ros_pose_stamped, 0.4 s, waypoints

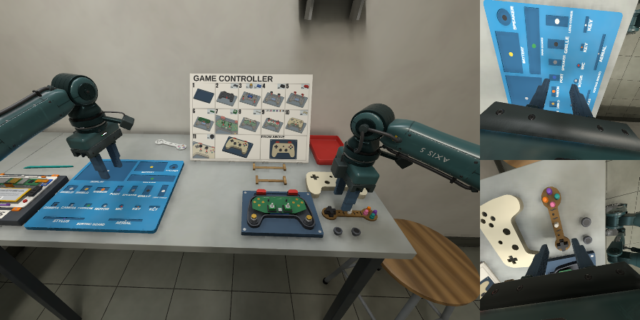R 498 -258 60, 0 -1 -100, -100 4 0, 45. L 565 343 101, 0 0 -100, -98 19 0, 40. Base. Head 0 36. Camera 117 0 449, 81 0 -58, 0 -100 0
right_pose: {position: {x: 0.4977, y: -0.2585, z: 0.0596}, orientation: {x: 0.693, y: -0.720, z: 0.002, w: 0.002}}
right_gripper: {position: 0.0452}
left_pose: {position: {x: 0.5651, y: 0.3429, z: 0.1014}, orientation: {x: 0.636, y: -0.771, z: 0.001, w: 0.000}}
left_gripper: {position: 0.0400}
base: {forward: 0.0000, left: 0.0000, turn_left: 0.000}
head: {pan: -0.001, tilt: 0.620}

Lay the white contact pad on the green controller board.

right_pose: {position: {x: 0.4973, y: -0.2413, z: 0.0673}, orientation: {x: 0.694, y: -0.720, z: 0.001, w: 0.003}}
left_pose: {position: {x: 0.5653, y: 0.3473, z: 0.1005}, orientation: {x: 0.638, y: -0.770, z: 0.001, w: 0.000}}
base: {forward: -0.0003, left: 0.0001, turn_left: 0.000}
